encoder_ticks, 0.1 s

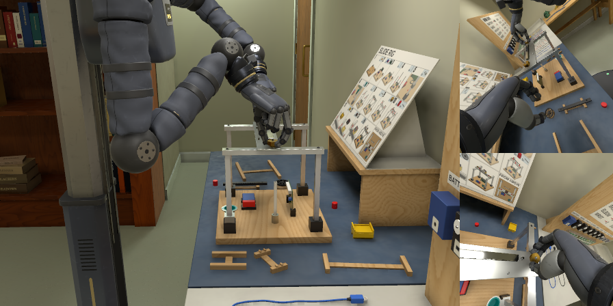R joints -2 10 -40 133 -29 -108 55, 361 -115 1073, 0 0 -100, 90 -44 0, 15, tips 13 32 124, 23 61 125, 5 63 125, -10 43 56, -22 42 51. L joints 81 77 -122 112 131 -31 -88, 358 262 1042, 2 -14 -99, -14 98 -14, 33, tips 15 -23 124, 23 -70 125, 6 -71 125, -10 -40 66, -22 -39 59. Torso joints 934. Base. Camera 251 -1112 1362, 1 95 -30, 100 -2 -2
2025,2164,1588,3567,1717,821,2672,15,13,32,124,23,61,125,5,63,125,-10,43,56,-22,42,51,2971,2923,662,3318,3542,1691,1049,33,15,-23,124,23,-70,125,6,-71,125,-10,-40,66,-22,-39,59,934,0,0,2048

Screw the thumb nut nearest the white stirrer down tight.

2029,2148,1588,3557,1696,802,2684,0,18,63,110,21,47,120,5,47,118,-11,42,56,-21,42,51,2971,2923,661,3319,3542,1692,1050,33,15,-23,124,23,-70,125,6,-71,125,-10,-40,66,-21,-39,59,934,0,0,2048
